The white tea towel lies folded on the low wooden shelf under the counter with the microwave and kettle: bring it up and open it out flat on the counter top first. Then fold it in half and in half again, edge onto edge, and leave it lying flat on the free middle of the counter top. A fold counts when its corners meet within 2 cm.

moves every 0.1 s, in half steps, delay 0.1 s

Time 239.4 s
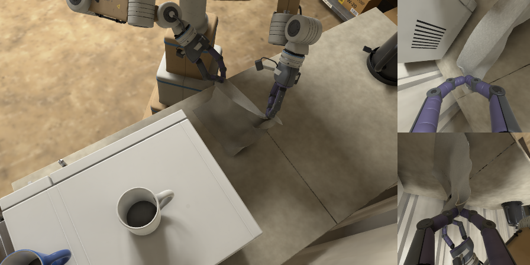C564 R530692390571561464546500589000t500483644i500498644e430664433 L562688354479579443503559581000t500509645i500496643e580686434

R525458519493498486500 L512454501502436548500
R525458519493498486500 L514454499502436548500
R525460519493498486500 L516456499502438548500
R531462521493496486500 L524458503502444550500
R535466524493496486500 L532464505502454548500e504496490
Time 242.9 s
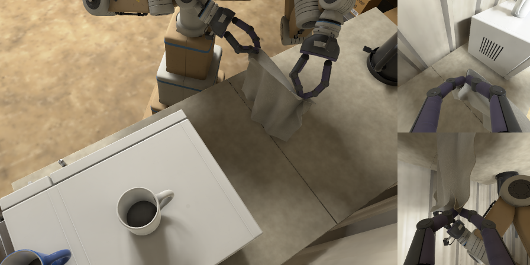C564 R551670399586534462541500591000t500483645i500497644e439669437 L578666356478563426403493523000t500510645i500496643e588683429

hold
hold
hold
hold
hold
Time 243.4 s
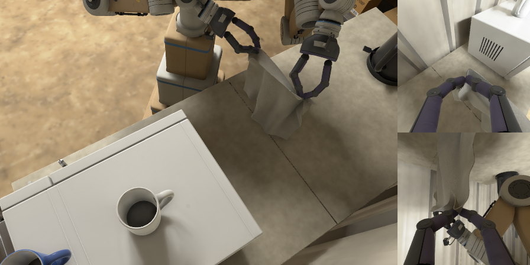C564 R551670399586534462541500591000t500483645i500497644e439669437 L578666356478563426403493523000t500510645i500496643e588683429

hold
hold
hold
hold
hold
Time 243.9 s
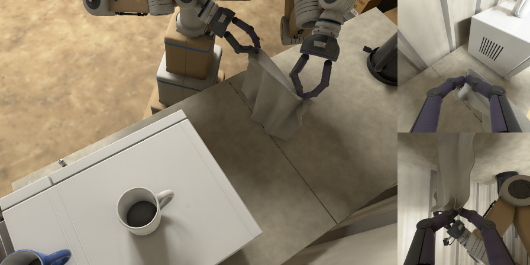C564 R551670399586534462541500591000t500483645i500497644e439669437 L578666356478563426403493523000t500510645i500496643e588683429

hold
hold
hold
hold
hold
Le462504496
